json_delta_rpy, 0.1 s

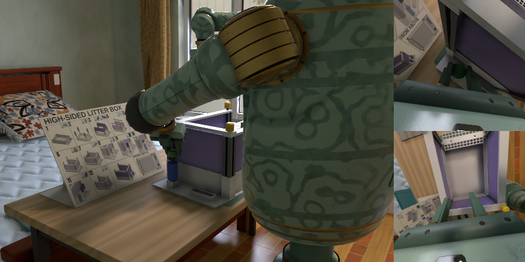R 464 -334 1135, -1 -17 -98, -100 9 0, 45. L 514 -180 917, 17 -55 -82, -96 -29 -1, 31. Base. Camera -163 767 1265, 51 -83 -23, -85 -53 0

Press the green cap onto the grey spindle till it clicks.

{"left": {"position": {"x": -0.4, "y": -1.0, "z": -0.4}, "grip": 0.19}}
